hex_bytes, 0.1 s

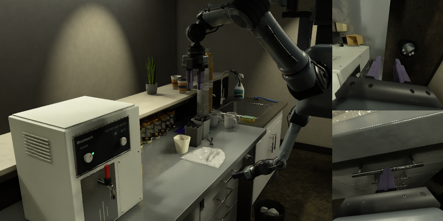R 404 893 1647, -72 51 48, 56 -1 83, 0. L 114 235 1190, 0 100 0, 80 0 -60, 36. Base. Camera 1667, 0 27 96, 100 2 0

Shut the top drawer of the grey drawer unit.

8047FD807800800800FFF8008008008008008009D9800800800
